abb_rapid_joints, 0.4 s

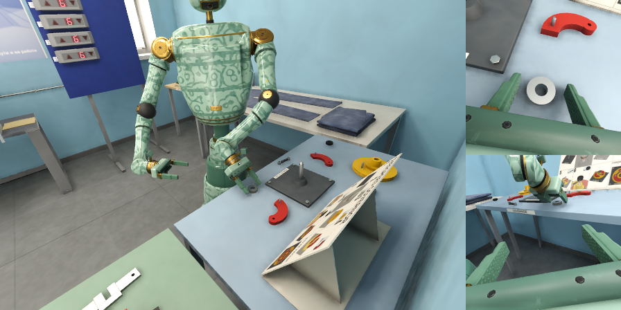R joints 21 26 -40 41 -69 93 -163, 385 -165 43, 15 99 -7, 99 -14 7, 110. L joints 52 7 -102 60 46 -104 -19, 495 163 21, 53 57 -63, 72 -69 -2, 66. Torso joints 448. Base. Camera 1210 148 590, -86 -7 -50, -4 100 -7
T_ROB_R: MoveAbsJ [21.3,26.3,-40.1,41.3,-68.7,93.4,-163.4], vmax, fine, tool0;
T_ROB_R: g_MoveTo 110.0;
T_ROB_L: MoveAbsJ [51.8,7.1,-102.1,60.0,45.7,-104.0,-19.5], vmax, fine, tool0;
T_ROB_L: g_MoveTo 66.2;
Set_torso [448.4];
Set_base [0.0,0.0,0.0];

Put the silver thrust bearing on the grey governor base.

T_ROB_R: MoveAbsJ [21.3,26.3,-40.1,41.3,-68.7,93.5,-163.5], vmax, fine, tool0;
T_ROB_L: MoveAbsJ [51.6,7.0,-102.3,59.6,45.2,-103.5,-19.4], vmax, fine, tool0;
T_ROB_L: g_MoveTo 26.2;
Set_base [0.1,0.2,0.0];
